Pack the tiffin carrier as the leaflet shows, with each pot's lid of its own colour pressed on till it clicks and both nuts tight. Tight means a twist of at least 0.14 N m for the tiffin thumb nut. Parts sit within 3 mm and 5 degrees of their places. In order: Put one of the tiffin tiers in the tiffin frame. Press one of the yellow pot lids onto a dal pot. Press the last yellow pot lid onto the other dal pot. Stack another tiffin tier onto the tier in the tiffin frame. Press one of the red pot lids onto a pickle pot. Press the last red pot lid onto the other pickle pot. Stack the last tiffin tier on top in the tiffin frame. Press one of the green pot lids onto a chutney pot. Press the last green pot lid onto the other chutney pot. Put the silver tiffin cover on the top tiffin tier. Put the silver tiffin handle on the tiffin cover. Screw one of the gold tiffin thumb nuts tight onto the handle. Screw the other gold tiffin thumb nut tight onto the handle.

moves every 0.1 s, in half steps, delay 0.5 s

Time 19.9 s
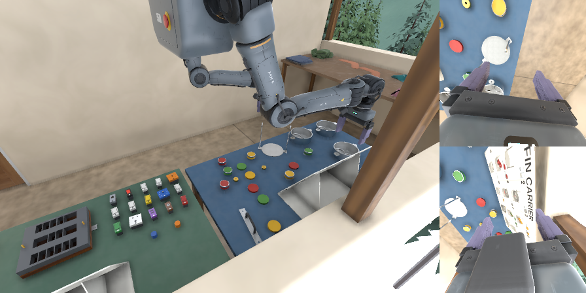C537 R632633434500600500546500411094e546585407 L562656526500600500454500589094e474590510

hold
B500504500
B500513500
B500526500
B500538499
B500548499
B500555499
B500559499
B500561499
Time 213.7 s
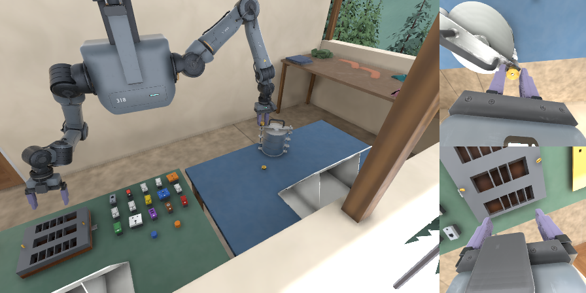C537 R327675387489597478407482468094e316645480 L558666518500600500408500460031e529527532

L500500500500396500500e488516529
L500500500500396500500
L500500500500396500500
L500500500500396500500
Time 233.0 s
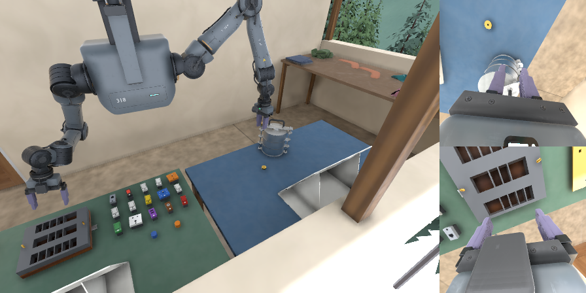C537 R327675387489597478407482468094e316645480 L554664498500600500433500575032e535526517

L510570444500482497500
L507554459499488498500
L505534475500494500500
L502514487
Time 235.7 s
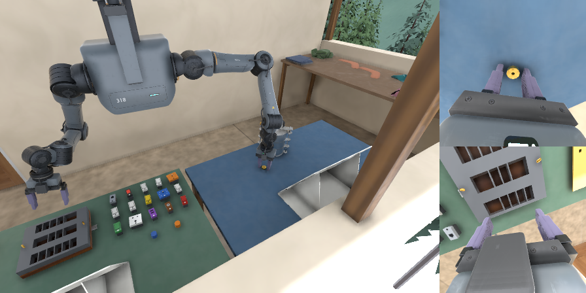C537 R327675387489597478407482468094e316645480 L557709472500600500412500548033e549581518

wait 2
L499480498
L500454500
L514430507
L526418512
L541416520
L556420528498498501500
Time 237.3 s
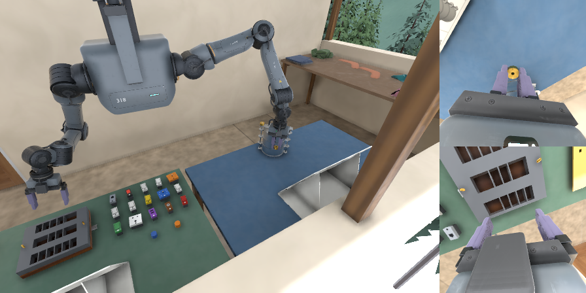C537 R327675387489597478407482468094e316645480 L574677480500600500409501541023e546548517

L530474574500478500500
L511486583502480499500
L499496567502486499500
L495502544500492500500
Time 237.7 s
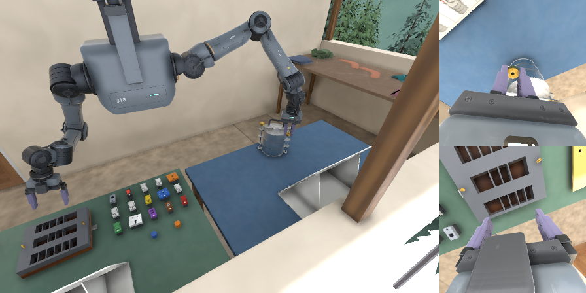C537 R327675387489597478407482468094e316645480 L591662491500600500401500517023e542539519

L497502521
hold
hold
hold
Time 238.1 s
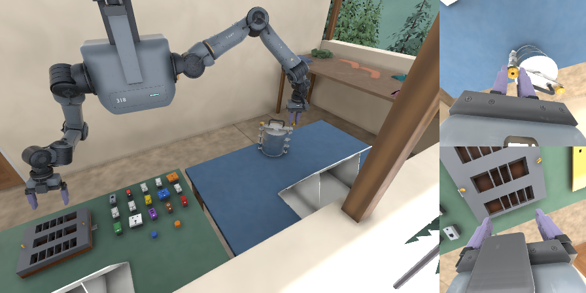C537 R327675388489597478407482468094e316645480 L597657505500600500400500502023e540537522

L499504490
L499510480
L498516483
L499518490
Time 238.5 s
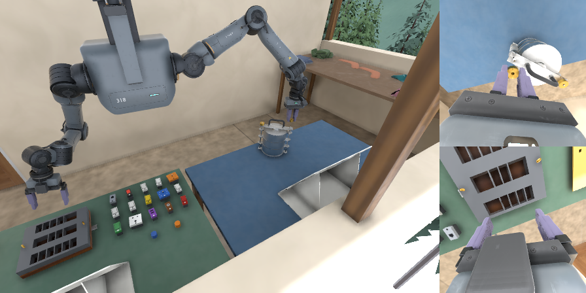C537 R327675387489597478407482468094e316645480 L596657511500600500400500499023e539536524

L502516496
L502512499
L500510500
L500510500
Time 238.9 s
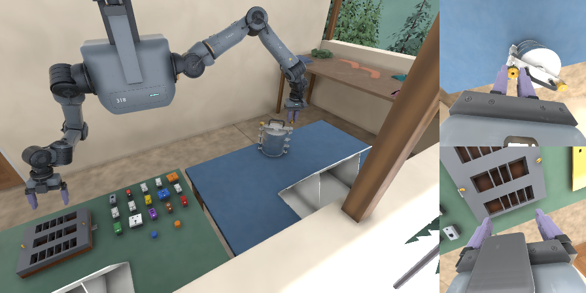C537 R327675387489597478407482468094e316645480 L596659508500600500400500499023e540538523

hold
L500502500
hold
hold
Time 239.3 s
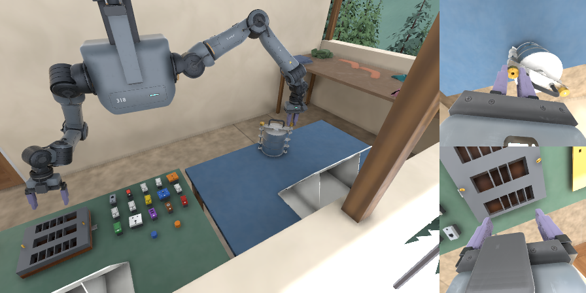C537 R327675387489597478407482468094e316645480 L596662508500600500400500499023e541540523

L500504500
L500510500
L499512498
L499510498500506500500
L500506500500540500500
L500504500500578500500
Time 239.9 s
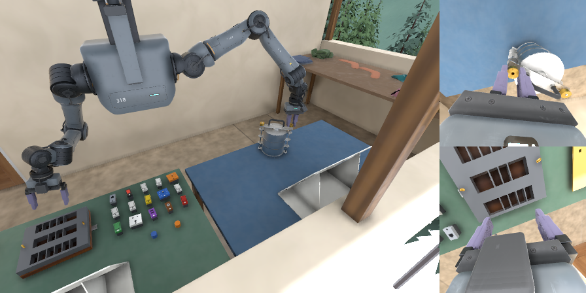C537 R327675387489597478407482468094e316645480 L596663508500600500400500499023e541540523

L500504500500594500500e504492480
L497504500500596500515
L497504500500596500508
L497504500501582502500
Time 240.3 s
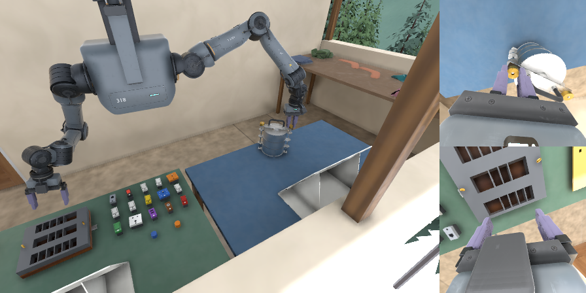C537 R327675388489597478407482468094e316645480 L596665508500600500400500500023e542542523

L497504500501512502500e504498480
L497504500500438500500
L500500500500406500500
L501498502500400500500
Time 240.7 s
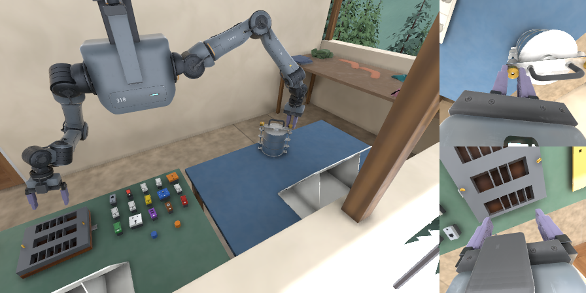C537 R327676388489597478407482468094e317645480 L596665507500600500421500561023e542539518

L501498502500398500500
L500500500500398500500
L500502500500400500500
L500500500500400500500
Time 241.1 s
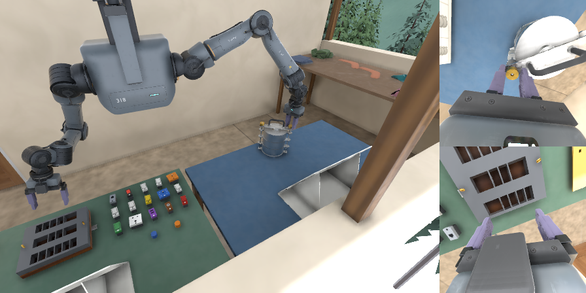C537 R327675387489597478407482468094e316645480 L596665507500600500421500562031e543539517

L500498500500400500500
L500500500500400500500
L500500500500400500500
L500500500501398502500
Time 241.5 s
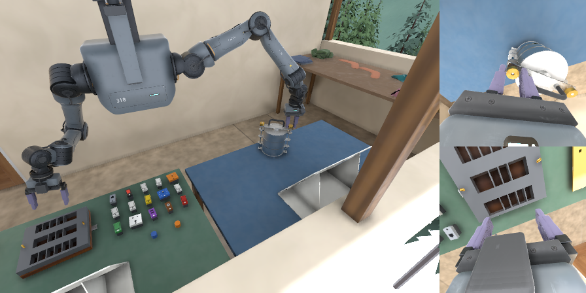C537 R327675387489597478407482468094e316645480 L596665507500600500400500497031e542541522

L500500500501398502500
L500500500500400500500
L498500501500400500500
L500500500500400500500
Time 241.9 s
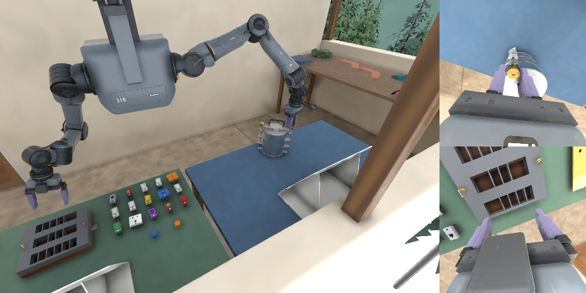C537 R327675387489597478407482468094e317645480 L596665507500600500438500422031e541545528

L500500500500400500500
L500500500500400500500e496522520
L500500500501400502500
L500500500500400500500
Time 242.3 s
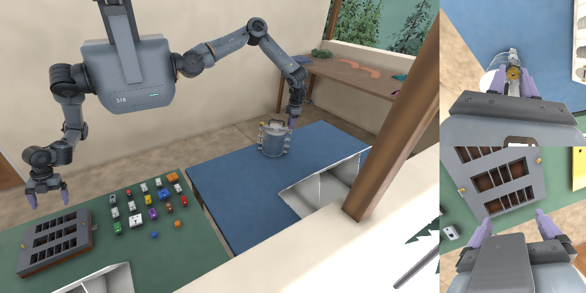C537 R327675387489597478407482468094e316645480 L596665508500600500511500401031e541549531

L500500500500398500500
L500500500500398500500
L502500499500400500500
L500500500501400502500
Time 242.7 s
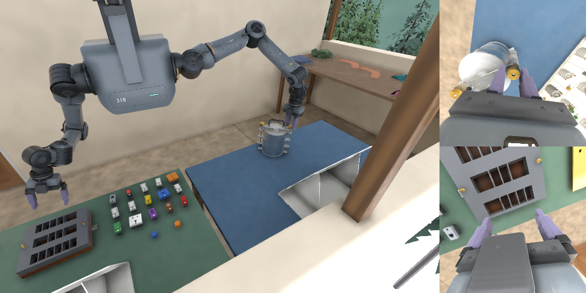C537 R327675387489597478407482468094e316645480 L596665508500600500578500437031e540553535

L500498500500400500500
L500498500500400500469
L498500501500398500500
L500500500500406500500
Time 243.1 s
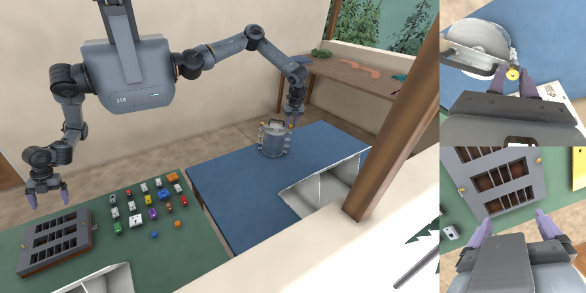C537 R327675388489597478407482468094e316645480 L596665507500600500600500501031e540555537

L500500500500444500500
L501500502500480500500
hold
hold
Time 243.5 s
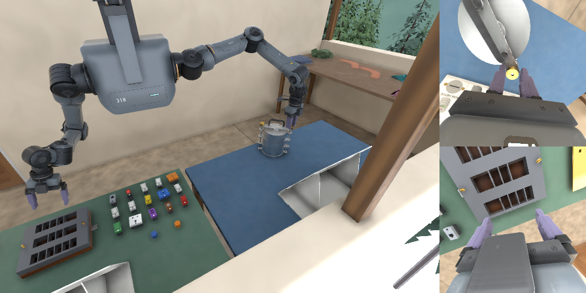C537 R327675387489597478407482468094e316645480 L596665508500600500571500570031e539558538

hold
hold
L501500502500544500500e500500500
L501500502500588500500
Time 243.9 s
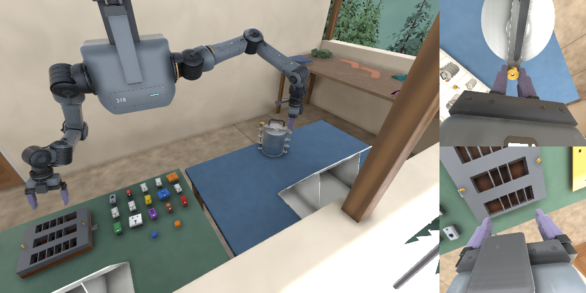C537 R327675387489597478407482468094e316645480 L596665507500600500533500595025e539560539

L500500500500600500500
L500500500500600500500
L500500500500600500500
L500500500500602500500
L500500500500602500500
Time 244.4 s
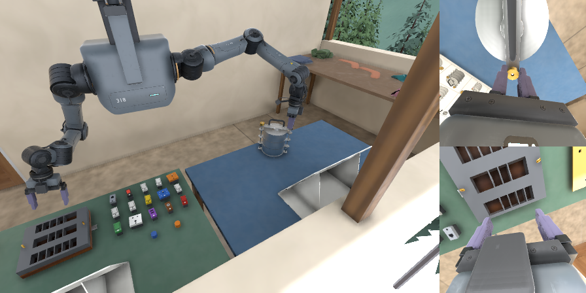C537 R327675387489597478407482468094e316645480 L596665507500600500554500584025e539560539

L499500498500600500500e502490493
L499500498500600500500
L499500498500602500500
L497500500500602500500
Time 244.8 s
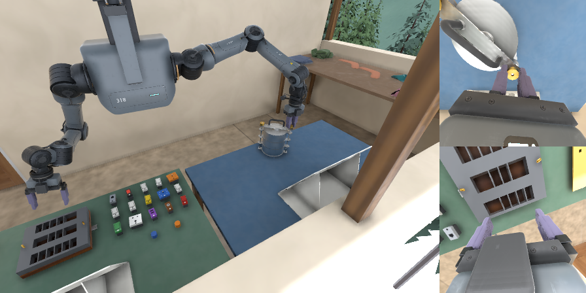C537 R327675387489597478407482468094e316645480 L596665508500600500599500513025e540555536

L497502500500600500500
L497502500500600500500
L497502500500602500500
L496502501500602500500
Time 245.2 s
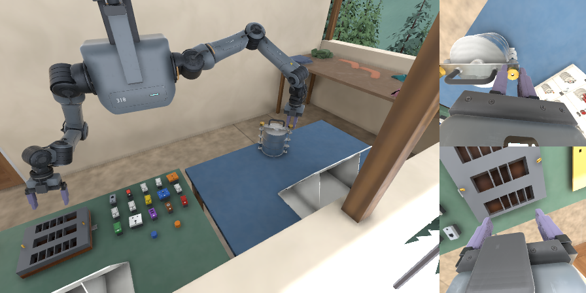C537 R327675387489597478407482468094e317645480 L596665508500600500579500439025e540553534

L497502503500600500500e501488489
L497502503500600500500
L497502503500602500500
L497502503501602502500
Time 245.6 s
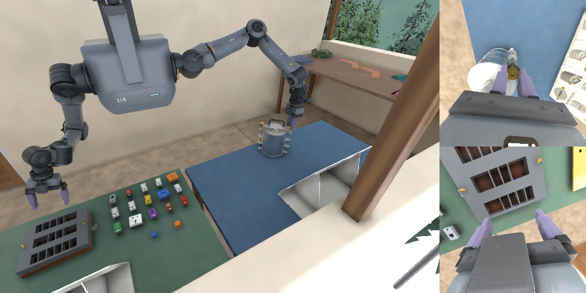C537 R327675387489597478407482468094e317645480 L596665507500600500514500401025e541549531

L497502503501600502500
L497502503500600500500
L498502504502600499500
L498502504502600499500
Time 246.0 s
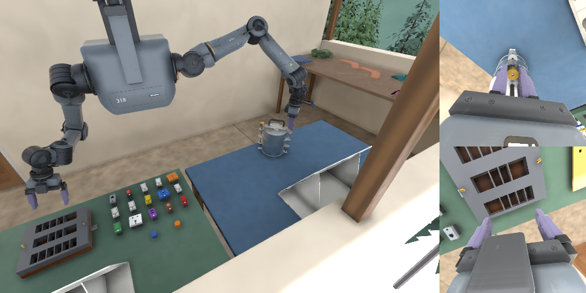C537 R327675387489597478407482468094e316645480 L596665507500600500440500420025e541545527

L498502504500602500500e503488479
L498502504502602499500
L498502504502600499514
L500502503500600500506
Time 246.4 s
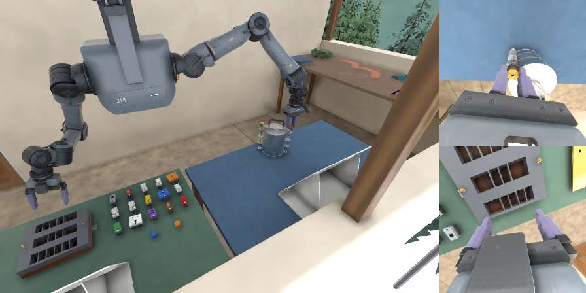C537 R327675387489597478407482468094e316645480 L596665507500600500403500476025e542543523

L500502503500586500500
L500502503502514499500e503496482
L501502502500438500500
L502500499500404500500
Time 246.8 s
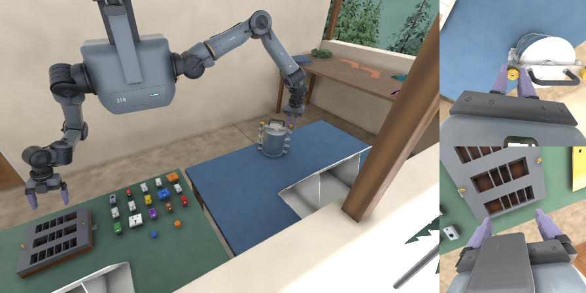C537 R327675387489597478407482468094e316645480 L596665507500600500420500559024e543539516

L500500500500398500500
L500500500500398500500
L500500500500400500500
L501500502500400500500
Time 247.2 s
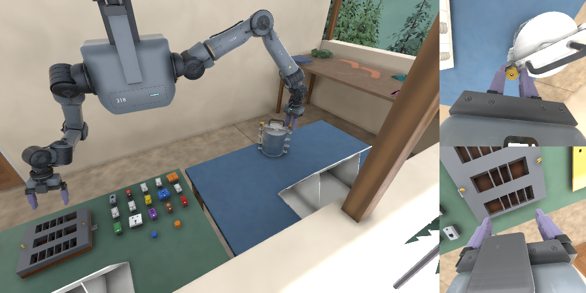C537 R327675387489597478407482468094e316645480 L596665508500600500428500569031e543538513

L501500502500400500500
L500500500500400500500
L499500498500398500500
L500500500500398500500
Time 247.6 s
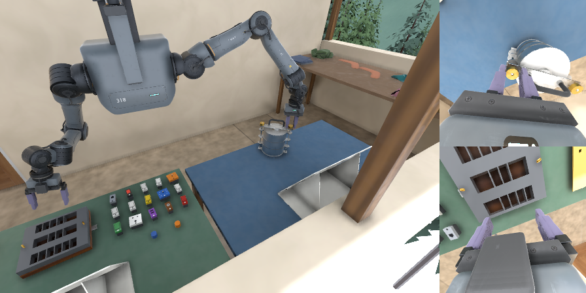C537 R327675387489597478407482468094e316645480 L596665507500600500400500498031e542541520

L500500500500400500500
L500500500501400502500
L500500500501400502500
L500500500500400500500
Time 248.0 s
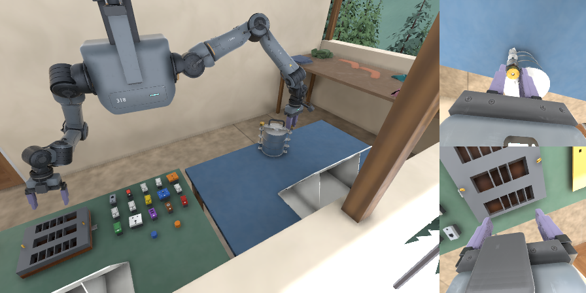C537 R327675387489597478407482468094e316645480 L596665507500600500431500428031e542544525

L500500500500400500500
L500500500500400500500
L500500500500400500500
L500500500500398500500
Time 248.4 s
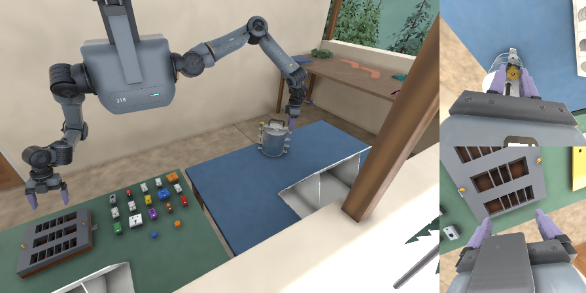C537 R327675387489597478407482468094e316645480 L596665508500600500492500400031e541546528

L500500500500398500500e497520515
L500500500500400500500
L500500500501400502500
L500500500501400502500
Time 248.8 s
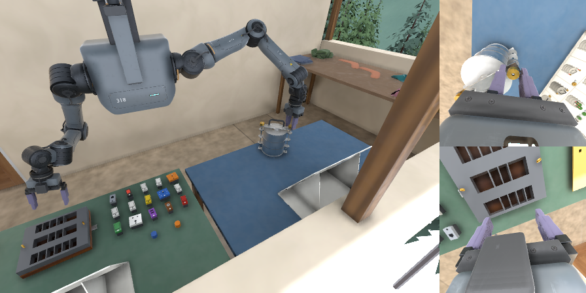C537 R327675387489597478407482468094e316645480 L596665507500600500571500430031e540551533

L500500500500400500500
L500500500500400500500
L500500500500400500469
L500500500500398500500
